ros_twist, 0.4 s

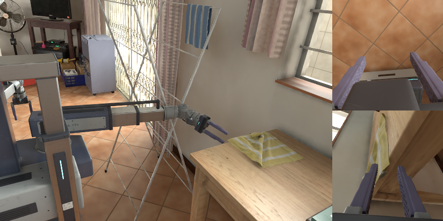R -287 -856 765, -90 -38 -20, 9 28 -95, 35. L 654 -42 577, 0 0 -100, 0 -100 0, 80. Camera -990 -148 1343, 78 -45 -43, -47 -88 5

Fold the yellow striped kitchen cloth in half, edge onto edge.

right_twist: {linear: {x: -0.026, y: -0.006, z: -0.001}, angular: {x: 0.01, y: 0.00, z: -0.19}}
right_gripper: {position: 0.035}
left_twist: {linear: {x: 0.000, y: 0.000, z: 0.000}, angular: {x: 0.00, y: 0.00, z: 0.00}}
left_gripper: {position: 0.080}
